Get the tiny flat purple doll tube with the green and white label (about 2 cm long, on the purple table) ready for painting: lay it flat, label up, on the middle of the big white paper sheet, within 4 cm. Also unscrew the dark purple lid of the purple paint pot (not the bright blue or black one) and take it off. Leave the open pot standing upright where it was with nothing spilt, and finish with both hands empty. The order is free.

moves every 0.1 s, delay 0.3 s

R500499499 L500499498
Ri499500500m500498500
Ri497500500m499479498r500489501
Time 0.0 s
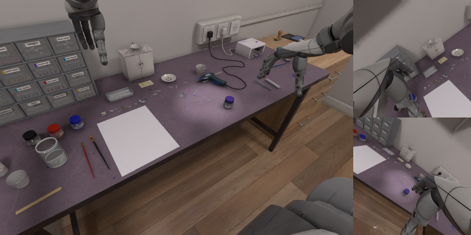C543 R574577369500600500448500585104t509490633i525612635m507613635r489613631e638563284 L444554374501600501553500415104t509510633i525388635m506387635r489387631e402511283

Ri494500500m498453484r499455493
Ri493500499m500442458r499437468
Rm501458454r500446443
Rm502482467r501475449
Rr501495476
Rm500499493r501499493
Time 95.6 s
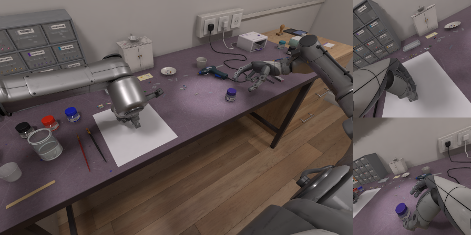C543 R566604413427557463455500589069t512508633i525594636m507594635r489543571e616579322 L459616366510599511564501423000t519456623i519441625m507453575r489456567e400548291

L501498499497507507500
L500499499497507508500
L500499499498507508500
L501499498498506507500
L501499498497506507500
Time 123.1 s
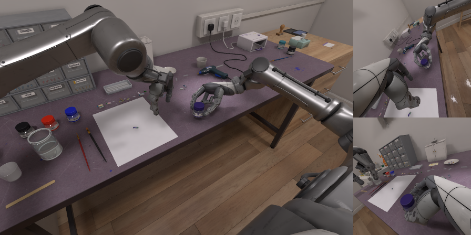C543 R516610376444557440427501569035t514524634i526574636m506575636r489547560e616587318 L487586354501600500456500410031t513482634i516416635m507453580r489457571e399546290

R480501485500495500500t501524494
R481502486500495500500t501524494
R484503488500496500500t501524494
R488504491500497500500t501524494
R491505494t500524494i499488497
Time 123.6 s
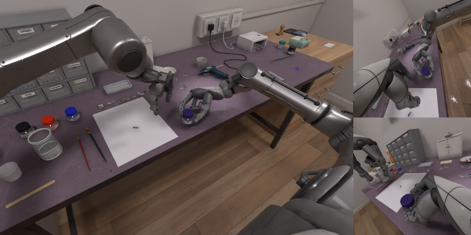C543 R506611368450557435421501562035t514524634i526574636m506575636r489547560e613590321 L487586354501600500456500410031t513482634i516416635m507453580r489457571e399546290

R494506495t500524494
R497505496t500524494
Rt500524494
Rt500524494m500489496
Rt500524494
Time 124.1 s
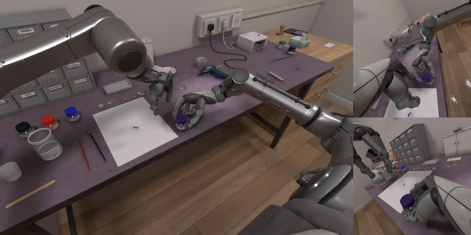C543 R501614365452557433419501559035t514524634i526574636m506575636r489547560e610592323 L487586354501600500456500410031t513482634i516416635m507453580r489457571e399546290

Rt500524494
Rt500524494
R499500499t500524494
Rt500524494
R500501499t500524494
Rt500524494
R500500499t500524494
Rt500524494
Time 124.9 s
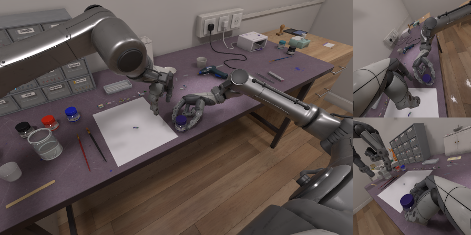C543 R501615365452557433419501559035t514524634i527574636m507575636r489547560e609593323 L487586354501600500456500410031t513482634i516416635m507453580r489457571e399546290

R500500499t500524494
R500500499t500524494
R500500499t500524494
R500500499t500524494
R500501499t500524494
Rt500524493
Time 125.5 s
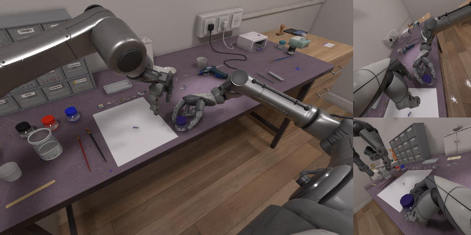C543 R501616365452557433419501559035t514524634i527574636m507575635r489547560e609593322 L487586354501600500456500410031t513482634i516416635m507453580r489457571e399546290

R500499499t501524493
Rt501524493
Rt501524494
Rt501524494
Rt501524494
Rt501524494
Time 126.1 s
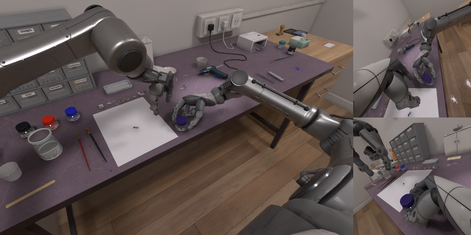C543 R501616365452557433419501559035t514524634i527574636m507575635r489547560e609594322 L487586355501600500456500410031t513482634i516416635m507453580r489457571e399546290

Rt501524494 L501499499
Rt501524494 L503501501
Rt501524494 L507503502
Rt501524494 L510506504
Rt501524494 L513508506
Rt501524494 L515511508
Rt501524494 L516514509
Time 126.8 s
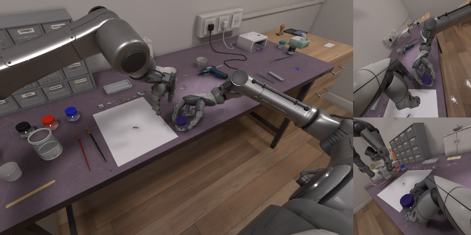C543 R501616365452557433419501559035t514524634i527574636m507574635r489547560e609594322 L489587355501600500456500410031t513482634i516416635m507453580r489457571e401546291

Rt501524494 L515515508
Rt501524494 L514517507
Rt501524494 L512518506
Rt501524494 L510518505
Rt501524494 L508517503
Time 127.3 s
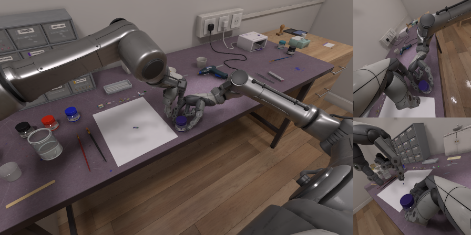C543 R501616365452557433419501559035t514524634i527574636m507574635r489547560e609594322 L497594360501600499456500410031t513482634i516416635m507453580r489457571e408549294

Rt501524494 L505515502
Rt501524494 L504512501
Rt501524494 L502508500
Rt501524494 L501504499500500500500
Rt501524494
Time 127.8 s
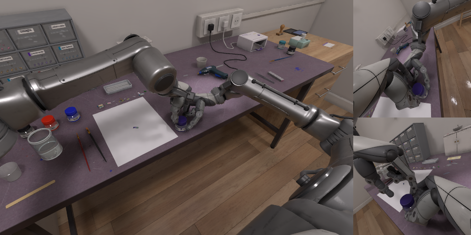C543 R501616365452557433419501559035t514524634i527574636m507574635r489547560e609594322 L501603363501600500456500410031t513482634i516416635m507453580r489457571e414554296

Rt501524494i497488497
Rt501524494
Rt501524494
Rt501524494
Rt501524494
Rt501524494 L499500499
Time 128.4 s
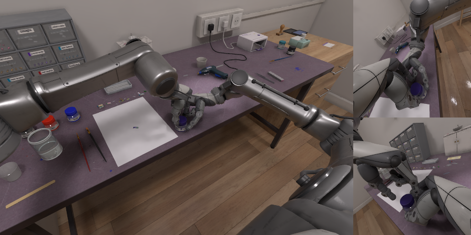C543 R501616365452557433419501559035t514523634i526574636m507574635r489547560e609594322 L502605363501600500456500410031t513482634i516416635m507453580r489457571e414555296

Rt501524494 L499502500
Rt501524494 L499504500
Rt501524494 L499504500
Rt501524494 L499505500
Rt501524494 L500505499
Rt501524494 L500504498
Rt501524494 L500503498
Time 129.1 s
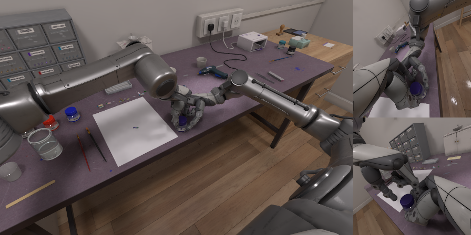C543 R501616365452557433419501559035t514523634i526574636m507574635r489547560e609594322 L501607363501600499456500410031t513482634i516416635m507453580r489457571e414556296

Rt501524494 L500503499
Rt501524494 L500503499
Rt501524494
Rt501524494
Rt501524494
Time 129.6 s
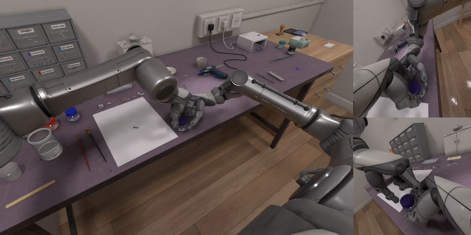C543 R501616365452557433419501559035t514523634i526574636m507574635r489547560e609594322 L501609363501600500456500410031t513482634i516416635m507453580r489457571e414558296

Rt501524494
Rt502531491i498484496m500486495 Lt500498500i500502500
Rt503539486i498480494m499482493 Lt501495500i500505500
Rt503540486
Rt503540485i497479494m499481493 Lt501496500i500505500
Rt503540485 Lt501497500i500505500
Rt503540484i496479493m500480492 Li500505500
Rt503540485 Lt501497500i500505500
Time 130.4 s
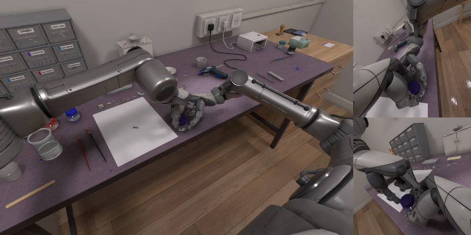C543 R501616365452557433419501559034t514524634i527574636m506574635r489547560e609594322 L501610363501600500456500410026t514478634i516420635m507453580r489457571e414558296

Rt503540485 Lt501497500i499500500
Rt503540485 Li500499500
Rt503540484 Lt500492499i501511498m500500499r500500499
R499499498t503540484 Lt502478494i504526492m500500497r500500497
Rt503540484 Lt504465487i506538485m500500496
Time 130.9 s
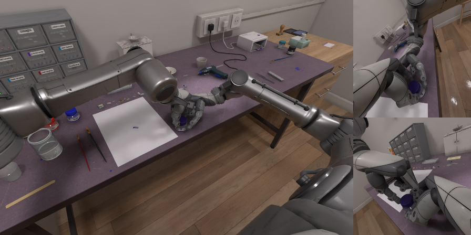C543 R501616365452557433419501559034t514524634i526574636m508574635r489547560e609594322 L501610363501600500456500410020t514475634i516424636m507453580r489457571e414558296

Rt503540484 Lt504463485i506537484r500500497
Rt503540484 Lt504462485i506537484m500500497r500500497
Rt503540485 Lt504463485m500500497r500500497
Rt503540485 Lt504463485i507538484m500500497r500500497
Rt503540485 Lt504463485m500500497r500499497
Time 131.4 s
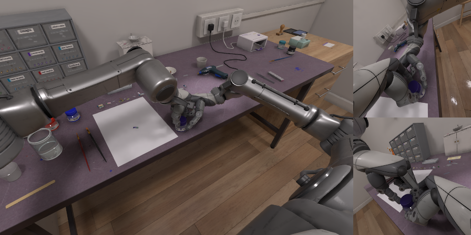C543 R501616365452557433419501559034t514524634i526574636m507574635r489547560e609593322 L501610363501600500456500410017t515472634i516426635m507453576r489457568e414558296

Rt503540484 Lt504463485m500500497r500499497
Rt503540484 Lt504463485m500500497r500499497
Rt503540485 Lt504463485m500500497
Rt503540485 Lt504463485m500499497r500499498
Rt503540485 Lt504463485
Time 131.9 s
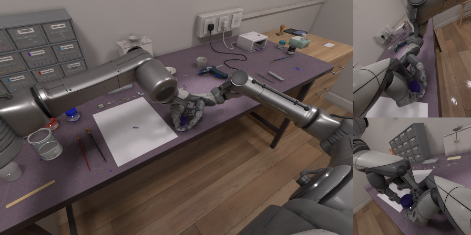C543 R501616365452557433419501559034t514524634i526574636m507574635r489547560e609593322 L501610363501600499456500410017t515472634i516426635m507453572r489456563e414558296

Rt503540485 Lt504463485r500498499
Rt503540485 Lt504463485
Rt503540485 Lt504463485
Rt503540485 Lt503463485
Rt503540485 L500499499500498500500t503463485
Rt503540485 L500499499500496500500t503463485
Rt503540485 L500498499500495500500t503463485
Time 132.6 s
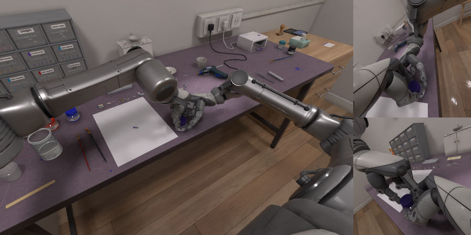C543 R501616365452557433419501559034t514524634i526574636m507574635r489547560e609593322 L501610363501600499456500410017t515472634i516426635m507452568r489453560e414558296

Rt503540484 L500498499501494500500t503463485e504502501
Rt503540484 L500498499501492500500t503463485
Rt503540484 L499498499500491500500t503462485
Rt503540485 L500498499500491500500t503462485
Rt503540485i497479493 L500498499500490500500t503462484
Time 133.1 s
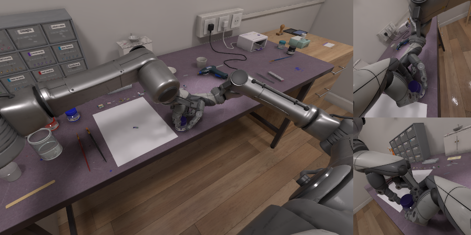C543 R501616365452557433419501559034t514524634i526574636m508574635r489547560e609593322 L501610363501600500464500407017t515472634i516427635m507452568r489453560e415557296

Rt503540485 L500498499501490500500t503462484i506537484
Rt503540485m498480492 L500498499501490500500t503462484
Rt503540485 L500498499500489500500t503462484
Rt503540485 L500498498500489500500t503462484
Rt503540485 L501499498500490500500t504462485
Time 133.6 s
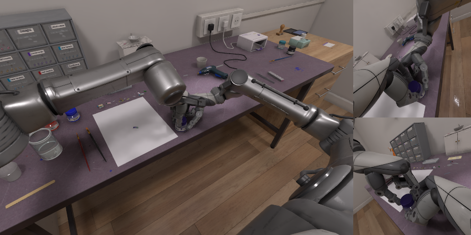C543 R501616364452557433419501558034t514524634i527574636m508575636r489547560e609593323 L501610364501600500479500402017t515473634i518427635m507452568r489453560e417556297

Rt503539485 L501499498500491501500t504462485
Rt503539485 L501498499500492501500t504462485
Rt503539485m499479491 L501499499500493500500t504462485
Rt503539485 Lt504462484
Rt503539486 Lt504462484
